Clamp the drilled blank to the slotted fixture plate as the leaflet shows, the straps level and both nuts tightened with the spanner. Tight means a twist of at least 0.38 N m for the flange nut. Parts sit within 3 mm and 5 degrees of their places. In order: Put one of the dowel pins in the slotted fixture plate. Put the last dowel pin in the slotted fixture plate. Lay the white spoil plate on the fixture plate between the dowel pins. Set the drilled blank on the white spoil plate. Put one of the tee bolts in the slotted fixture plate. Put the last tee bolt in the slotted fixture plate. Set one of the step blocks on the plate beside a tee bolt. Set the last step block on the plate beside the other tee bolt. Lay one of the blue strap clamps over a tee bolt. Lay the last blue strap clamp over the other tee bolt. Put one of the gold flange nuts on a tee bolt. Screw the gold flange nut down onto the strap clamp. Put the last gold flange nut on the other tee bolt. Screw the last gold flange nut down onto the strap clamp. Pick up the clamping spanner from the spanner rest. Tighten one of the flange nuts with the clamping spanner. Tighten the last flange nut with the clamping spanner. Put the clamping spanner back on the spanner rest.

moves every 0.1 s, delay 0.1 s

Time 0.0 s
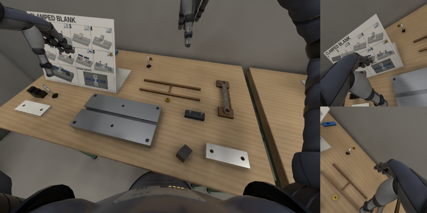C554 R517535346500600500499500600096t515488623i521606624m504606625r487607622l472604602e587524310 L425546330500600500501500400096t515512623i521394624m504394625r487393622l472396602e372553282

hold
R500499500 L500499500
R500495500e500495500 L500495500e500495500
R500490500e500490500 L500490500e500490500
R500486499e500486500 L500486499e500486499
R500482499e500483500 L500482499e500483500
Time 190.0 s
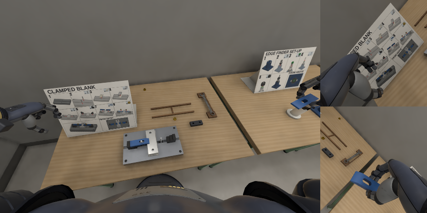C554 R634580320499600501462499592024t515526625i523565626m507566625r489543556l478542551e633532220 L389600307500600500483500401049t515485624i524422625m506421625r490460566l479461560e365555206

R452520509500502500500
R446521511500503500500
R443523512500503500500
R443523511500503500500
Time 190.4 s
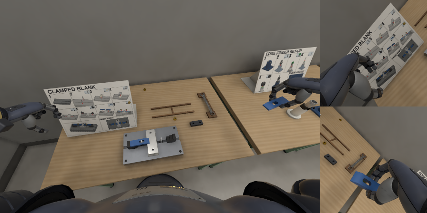C554 R611591325500600501465499594024t515526625i523565626m507566625r489543556l478542551e634531225 L390600307500600500483500401049t515485624i524422625m506421625r490460566l479461560e365555206

R444523510500503501500
R445523509500503501500
R444523507500503500500 L500500500
R444523504500503500500
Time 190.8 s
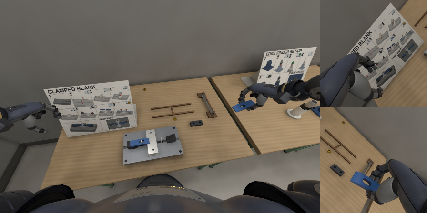C554 R586601329499600500469500595024t515526625i523565626m507566625r489543556l478542551e636542238 L389600307500600500483500401049t515485624i524422625m506421625r490460566l479461560e365555206

R444524501500503501500
R444524499500503501500 L500500500
R444524496500503500500
R444524493500503500500e480553541
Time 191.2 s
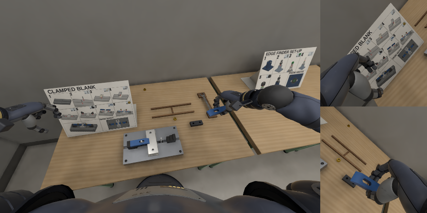C554 R562612328498600500473500596024t515526625i523565626m507566625r489543556l478542551e633564255 L390600307500600500483500401049t515485624i524422625m506421625r490460566l479461560e365555206

R444525489500503500500e474551539
R445524486500503500500
R446524482500503500500
R447524481
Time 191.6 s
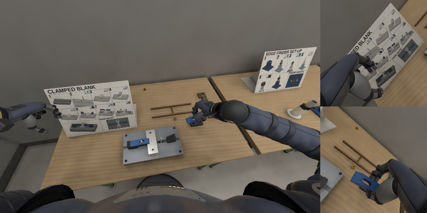C554 R539623323498600500478500598024t515526625i523565626m507566625r489543556l478542551e620587270 L390600307500600500483500401049t515485624i524422625m506421625r490460566l479461560e365555206

R447524479500502500500
R448524479500503500500
R449523479500503500500e450538512
R452522480500503500500e451532509
